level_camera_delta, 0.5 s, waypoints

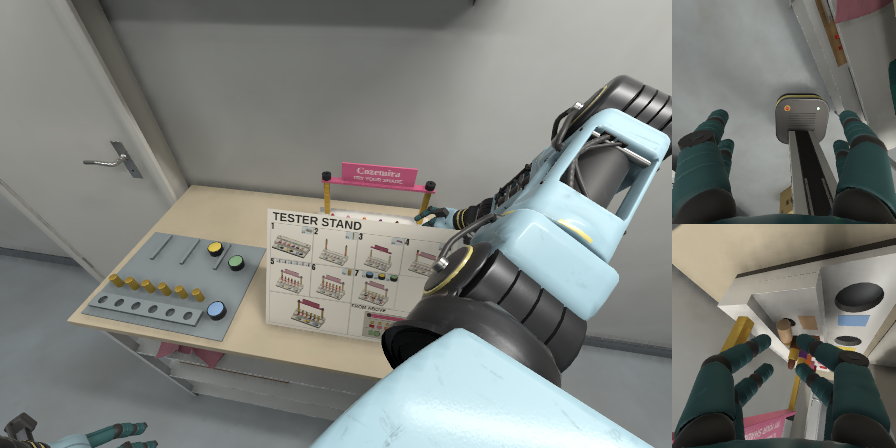R 247 562 554, -49 69 53, -50 28 -82, 25, tips 19 -21 131, 19 21 131, -19 21 131, -19 -20 131. L -351 546 13, 0 100 0, 64 0 77, 112, tips 19 66 131, 19 -66 131, -19 -66 131, -19 66 131. Base. Head -50 45. Camera 665, 0 70 71, 100 0 0

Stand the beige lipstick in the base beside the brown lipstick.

R481525520500499500501i500500500m500500500r500501500 L500500501 B500500500
